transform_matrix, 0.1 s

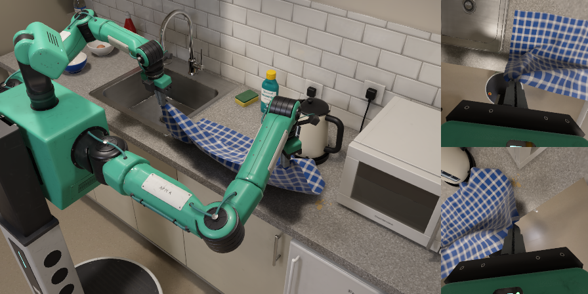R 450 -597 242, 14 -1 -99, -41 -91 -5, 3. L 456 -58 238, 13 0 -99, -1 -100 0, 2. Camera -448 -1101 1139, 59 50 -64, 64 -77 -1
right matrix: 0.900 -0.415 0.136 0.450 -0.417 -0.909 -0.013 -0.597 0.129 -0.045 -0.991 0.242; gripper: 0.003
left matrix: 0.992 -0.007 0.127 0.456 -0.007 -1.000 0.000 -0.058 0.127 -0.001 -0.992 0.238; gripper: 0.002

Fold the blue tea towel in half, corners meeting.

right matrix: 0.905 -0.416 0.092 0.415 -0.418 -0.909 -0.006 -0.597 0.086 -0.033 -0.996 0.205; gripper: 0.004
left matrix: 0.997 -0.007 0.082 0.414 -0.007 -1.000 -0.002 -0.056 0.082 0.001 -0.997 0.201; gripper: 0.003
